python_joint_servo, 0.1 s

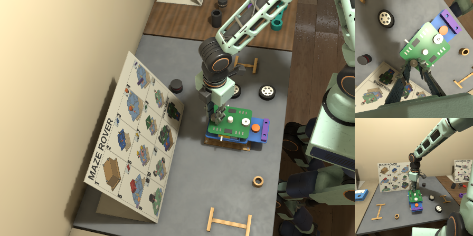R joints 19 21 51 121 -23 47 157, 387 167 113, 1 0 -100, -94 35 -1, 24. Torso joints 305. Base. Camera 148 757 1140, 28 -44 -85, -90 -42 -8
arm.servo_j([0.323, 0.370, 0.882, 2.113, -0.398, 0.821, 2.735])
arm.gripper.move(0.024)
torso.move(0.305)
base.move(0.000, 0.000, 0.000)

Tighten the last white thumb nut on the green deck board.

arm.servo_j([0.324, 0.372, 0.883, 2.112, -0.394, 0.830, 2.731])
arm.gripper.move(0.038)
